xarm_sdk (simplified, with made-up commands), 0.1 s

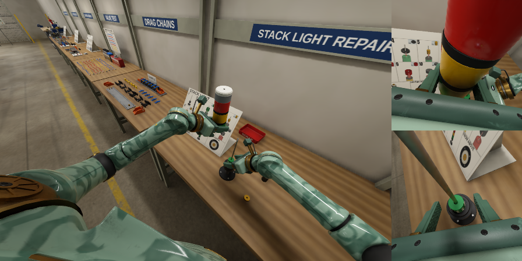R 506 19 126, 37 58 -73, 84 -54 0, 66. L 529 103 311, 71 -57 -42, -62 -78 1, 55. Base. Camera 100 34 669, 67 29 -68, 40 -92 0
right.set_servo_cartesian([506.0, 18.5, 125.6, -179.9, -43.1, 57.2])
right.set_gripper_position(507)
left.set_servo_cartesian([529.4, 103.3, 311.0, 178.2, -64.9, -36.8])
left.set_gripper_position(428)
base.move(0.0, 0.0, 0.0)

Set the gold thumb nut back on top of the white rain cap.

right.set_servo_cartesian([494.7, 0.3, 149.1, -179.7, -43.8, 57.6])
left.set_servo_cartesian([527.2, 86.9, 311.5, 178.3, -64.9, -36.9])
left.set_gripper_position(353)
